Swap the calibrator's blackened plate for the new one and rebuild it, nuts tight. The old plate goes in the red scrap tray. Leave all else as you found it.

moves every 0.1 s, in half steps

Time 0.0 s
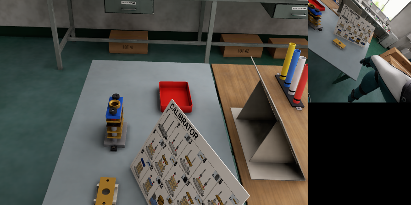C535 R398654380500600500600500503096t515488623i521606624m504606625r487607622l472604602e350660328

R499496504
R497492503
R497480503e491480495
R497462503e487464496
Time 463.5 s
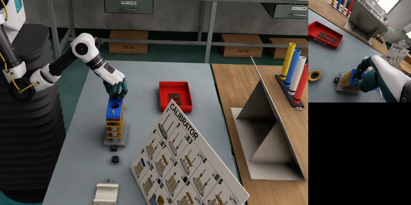C535 R469679515500600501597500477019t515530624i523564625m506564625r490543556l478542551e380677523

R499496503498542501500
R500496500498542501500
R500496500498542501500
R500496500498542501500
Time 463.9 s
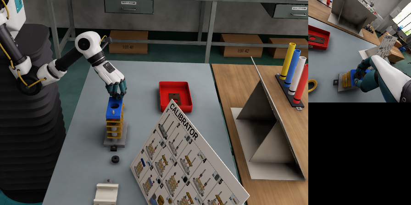C535 R469679515500600501585500447019t515530624i523564625m506564625r490543556l478542551e383676534

R500496500500542500500t501525491
R498496501500542500500
R498498501500542500500
R498498501498540501500
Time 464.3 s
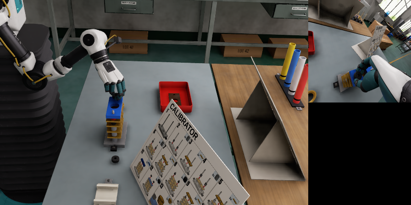C535 R469679515500600501566500425019t515530624i523564625m506564625r490543556l478542551e386675541

R498496501498540501500
R498496501498542501500
R498496501500542500500
R497498499500542500500
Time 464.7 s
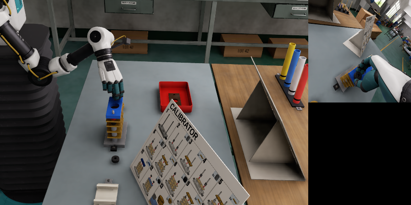C535 R469679515500600500543500410019t514529624i523564625m506563625r490543556l478542551e391673545

R497498499500542500500
R497496499500538500500
R497496499500534500500
R498496501500524500500
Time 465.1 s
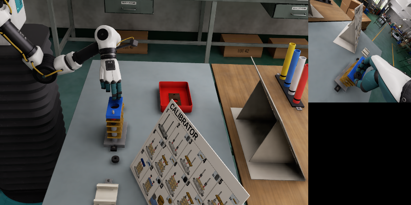C535 R469679515501600500519500402019t514529624i523564625m506563625r490543556l478542551e395670546

R498496501500516500500
R498496501500508500500
hold
hold
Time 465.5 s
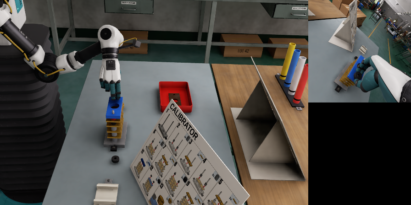C535 R469679515501600500511500401019t514529624i523564625m506563625r490543556l478542551e396670547

R497498499500490500500t501520493i499491497m500492496
R497498499500480500500t500507498i500497499m500497499
R497496499500466500500t500499500i500501500m500501500
R498496501500452500500t500497500i500504500m500503500
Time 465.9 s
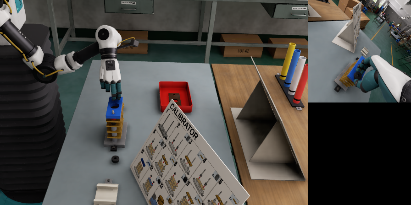C535 R469679515500600500522500402021t515528624i524564625m505564625r490543556l478542551e394671546

R498498501500438500500t499496500i500505500m500505500
R496498502500430500500t500490499i500510500m500511500r500498504l500498504
R496498502500426500500t500491500i500507501r500499504l500499503
R499496503500426500500t501495500m501506500r500498507l501498506
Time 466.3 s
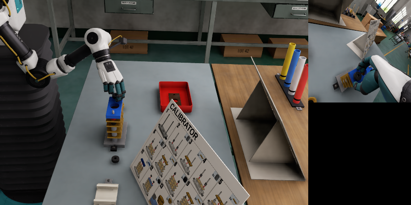C535 R469679515500600500562500421040t514519624i524573625m505574625r490541559l478540553e387675542

R499496503500426500500i500501500l500499503
R499496503499428498500i500501500r500499505l500500503
R497498504499426498500r500500502l500500502
R497498504502426499500t500501500r500500502
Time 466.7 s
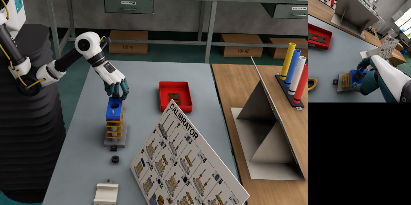C535 R469679515500600499592500461042t515518624i524575626m506575625r490540565l478540557e382677529

R498496501502426499500
R498496501502428499500l500500501
R498496501500428500500
R499496503501428502500
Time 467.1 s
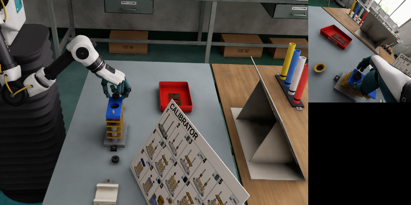C535 R469679515500600499600500509042t515519624i524575626m506575625r490540566l478540559e378673507

R499498503503426501500l501499501
R499498503503426501500
R498498501503428501500
R501496502502428499500
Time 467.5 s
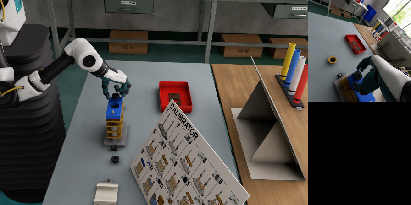C535 R469679515500600500583500556042t515519624i524575626m506575625r490540566l479539560e379664489

R500496500502428499500
R501496502500428500500
R500496500501426502500
R501496502501428502500
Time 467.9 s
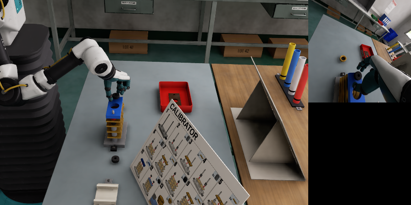C535 R469679515500600500546500589042t515519624i524575626m506575625r490540566l479539560e386659486

R501496502502434499500
R499496503502442499500
R499496503500458500500
R498496501498472501500
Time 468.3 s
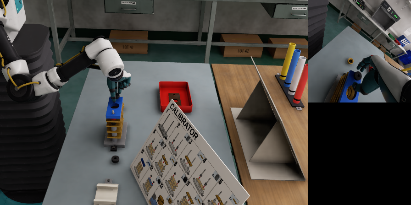C535 R469679515500600501509499600042t515519624i524575626m506575625r490540566l479539560e396657492

R496496502500486500500
hold
hold
hold
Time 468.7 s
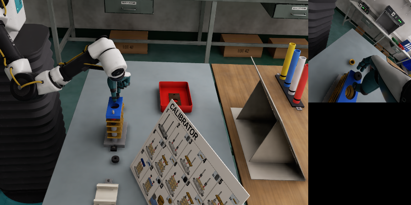C535 R469679515500600501503499600042t515519624i524575626m506575625r490540566l479539560e397657493

Rt500504501i500494500m500496501
hold
Rt500505500i500494500m500495500
Rt500506500i500494500m500494500
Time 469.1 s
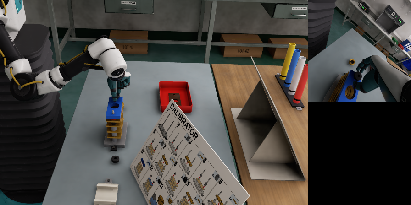C535 R469679515500600501503499600032t515523625i524569626m506571625r490540566l479539560e397657493

Rt500506500i500494500m500494500
Rt500505500i500494500m500495500
Rt500505500i500494500m500494500
Rt500505499i500496499m500497499
Rt501516495i499492497m499493497r500500498l500501498
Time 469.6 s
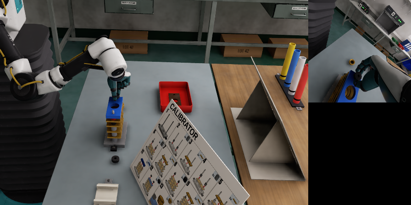C535 R469679515500600501503499600022t515527625i524564626m506565626r490540566l479539560e397657493

Rt502526490i498488495m499489494r500500497l500500497
Rt503529489i497486495m499487494l501500497
Rt502528489i497485495m500487494r500500497l501500497
Ri497484495r500500497
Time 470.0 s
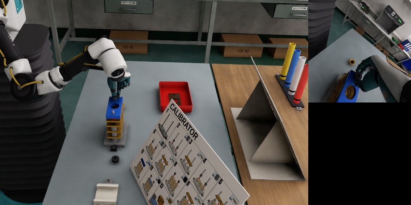C535 R469679515500600501503499600019t516530624i523564625m506564625r490540562l479539556e397657493

R499496503498504501500l500500498
R499494503498510501500t501520493i499488496m500490496r500501497l500500498
R499496503500520500500t501519494m500491497l500500498
R499496503499528498500r500501497l500501498
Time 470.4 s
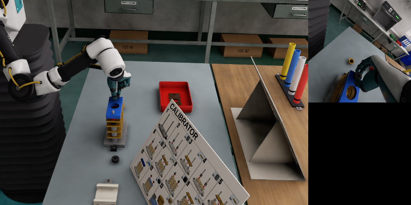C535 R469679515499600500512500599019t515529624i525563625m506564625r490541559l479539553e396657492

R498496501499536498500l500501498
R498496501500540500500t503522493m499490496r500501498
R498496501500542500500l500501499
R499496503500542500500t504524492i497487496m499488495r500501499
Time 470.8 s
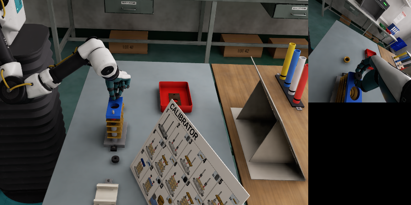C535 R469679515499600500538500593019t514529624i525563625m506564625r490542557l478541551e389658488

R499496503499542498500r500501499l500501499
R499496503499542498500
R501496502500542500500r500501499
R500498500500542500500
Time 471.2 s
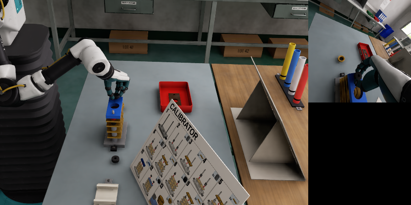C535 R469679515500600500559500580019t514529624i524563626m505564625r490542556l478541551e383659485

R501498502500542500500
R499498503500542500500t504525491i497486495
R499498503500542500500
R500498500498542501500t504527490i497485495m500488495
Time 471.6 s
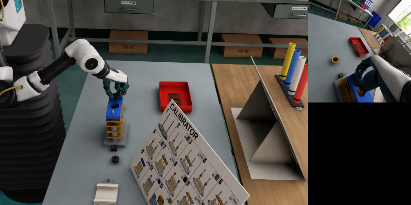C535 R469679515500600501582499558019t515529624i524563626m505564625r490543556l478541551e379663487

R501498502498542501500
R501498502498542501500
R498498501499542498500t504528489i497484494
R498498501499540498500
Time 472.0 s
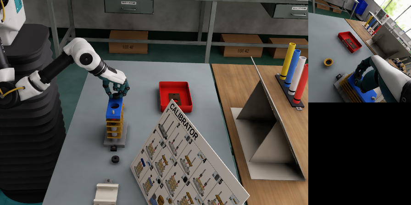C535 R469679515500600501595499532019t515530624i524563626m506564625r490543556l478541551e377668495

R498498501498540501500
R500498500498542501500
R500496500498542501500
R498496501498542501500
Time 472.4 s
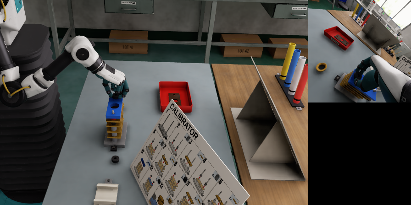C535 R469679515500600501600500505019t516530624i524563626m506564625r490543556l478541551e378673506

R498498501498542501500
R498498501500542500500
R500498500500542500500
R500498500498542501500
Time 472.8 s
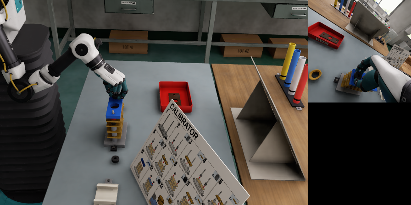C535 R469679515500600501597500477019t516530624i524563626m506563625r490543556l478541551e380676519

R500498500498542501500
R500496500498542501500
R500498500498542501500
R500498500498542501500
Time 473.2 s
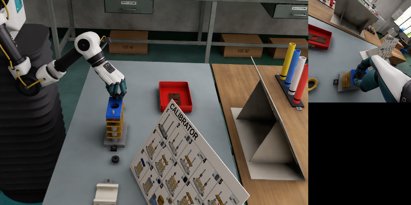C535 R469679515500600501587500450018t516529624i524563626m506563625r490543556l478541551e382677531

R500496500500542500500
R500496500500542500500t502528489
R498498501498542501500
R498498501498542501500
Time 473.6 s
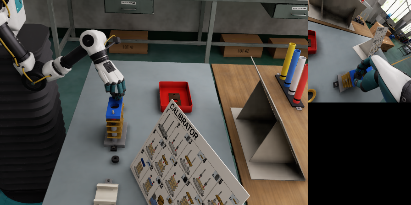C535 R469679515500600501572500431018t516529624i524563625m506563625r490543556l478541551e386675539

R498498501498542501500
R498498501500542500500
R498498501500542500500
R498498501500542500500
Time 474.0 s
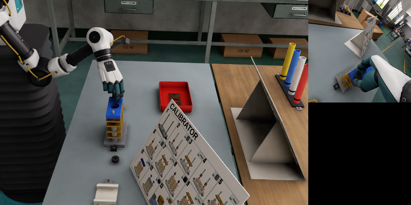C535 R469679515500600500546500411018t515529624i524562625m505563625r490543556l478541551e389673544

R498498501500542500500
R498498501500542500500
R498498501500538500500
R498498501498532501500
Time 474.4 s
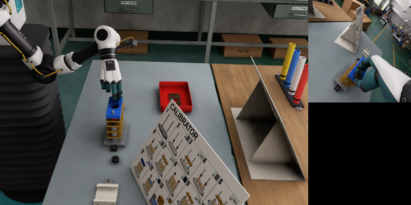C535 R469679515500600500521500402018t515529624i524562625m505563625r490543556l478541551e394671546

R498498501500524500500
R498496501500516500500
R498496501500508500500
Rt503525491i497486495m501491496
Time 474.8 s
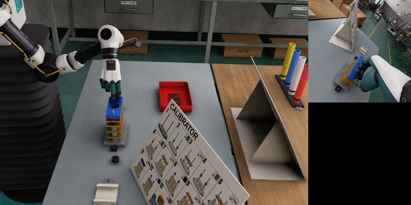C535 R469679515500600500511500401018t514529624i524562625m505563625r490543556l478541551e396670547

Rt504527490i497485494m501490496
Rt504528489i497484494m500489495
Rt503521493i498488496m500492497
R498498501500496500500t501511497i499494498m500496499
R498498501500488500500t500501500i499500500m501500500
R498498501500474500500t500498500i500502500m500502500
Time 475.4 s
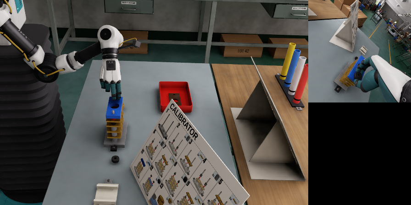C535 R469679515500600500514500401021t514528624i524563625m506564625r490543556l478541551e396670547

R496496502500460500500t500497500i500504500m500504500
R496496502500446500500t500491500i500511500m500511500r500499502l500499501
R497498504500434500500t500490500i500511500m500511500r500498506l501498505
R499496503500428500500t500493500m500507500r500498506l500499504
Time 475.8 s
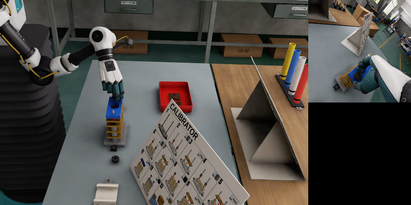C535 R469679515500600500547500412038t515520625i524573626m507574625r490541558l478540552e390673545

R497496504499428498500t500498500i500502500m500501500r500498504l500499503
R496494502501428497500r500500504l500499504
R496496502502426499500t500501500l501499504
R498496501500426500500r500501503l501500504
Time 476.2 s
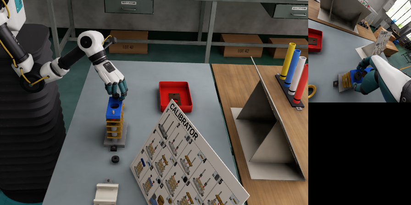C535 R469679515500600500583500444042t515518625i524575626m507575625r490540564l479539558e384676535

R500498500500426500500r500500502
R500498500500426500500
R498496501502426499500
R499496503502428499500
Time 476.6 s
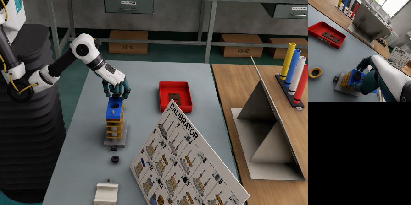C535 R469679515500600500600500491042t515518625i524575626m507575625r490540566l479539560e379676516

R497496504502428499500
R499496503502426499500
R498496501501428502500
R500498500501428502500
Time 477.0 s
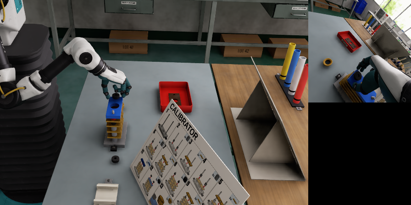C535 R469679515500600499592500540042t515518625i524575626m507575625r490540566l479539560e378668494

R501498502503428501500
R501498502502426499500
R500496500502428499500
R500498500500428500500
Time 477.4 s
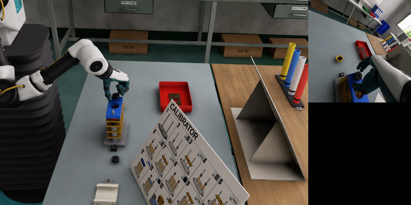C535 R469679515500600500562500579042t515518625i524575626m507575625r490540566l479539560e383660486

R500498500501428502500
R501496502501430502500
R499496503500438500500
R499496503500450500500
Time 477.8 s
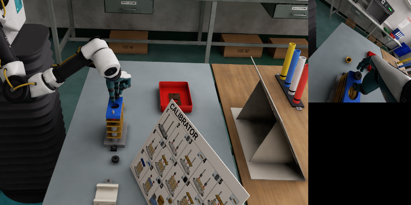C535 R469679515500600500520500598042t515518625i524575626m507575625r490540566l479539560e393658490

R498496501500466500500
R498496501500480500500
hold
R499496503500498500500
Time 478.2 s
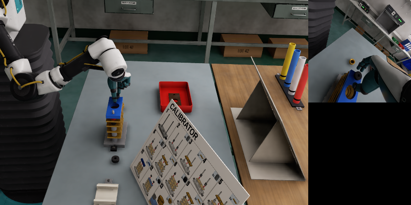C535 R469679515500600500503500600042t515518625i524575626m507575625r490540566l479539560e397657493

hold
hold
Rt500506500i500495500m500495500
R496496502
